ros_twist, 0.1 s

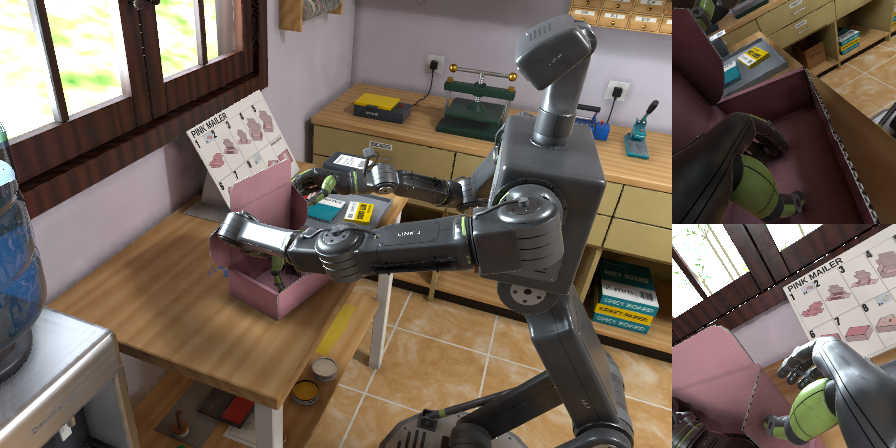R 549 -109 997, 52 79 -34, 85 -49 17, 44, tips 14 15 125, 21 74 125, 4 74 125, -13 75 122, -27 76 109. L 520 26 840, -27 0 -96, 17 98 -5, 52, tips 15 -14 124, 21 -79 125, 4 -84 126, -12 -79 122, -27 -82 109. Base. Camera 141 1022 1644, 22 -83 -52, -96 -29 5

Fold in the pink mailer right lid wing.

right_twist: {linear: {x: 0.033, y: 0.042, z: 0.007}, angular: {x: 0.10, y: 0.22, z: 0.27}}
right_gripper: {position: 0.042}
right_thumb: {thumb_x: 0.000, thumb_y: 0.000, thumb_z: 0.000}
right_index: {index_x: 0.000, index_y: 0.000, index_z: 0.000}
right_middle: {middle_x: 0.000, middle_y: 0.000, middle_z: 0.000}
right_ring: {ring_x: 0.000, ring_y: 0.000, ring_z: 0.000}
right_little: {little_x: 0.000, little_y: 0.000, little_z: 0.000}
left_twist: {linear: {x: 0.000, y: 0.000, z: 0.000}, angular: {x: 0.00, y: 0.00, z: 0.00}}
left_gripper: {position: 0.053}
left_thumb: {thumb_x: 0.000, thumb_y: 0.000, thumb_z: 0.000}
left_index: {index_x: 0.000, index_y: 0.000, index_z: 0.000}
left_middle: {middle_x: 0.000, middle_y: 0.000, middle_z: 0.000}
left_ring: {ring_x: -0.009, ring_y: -0.003, ring_z: -0.005}
left_little: {little_x: 0.000, little_y: 0.000, little_z: 0.000}
cmd_vel: {linear: {x: 0.000, y: 0.000}, angular: {z: 0.00}}
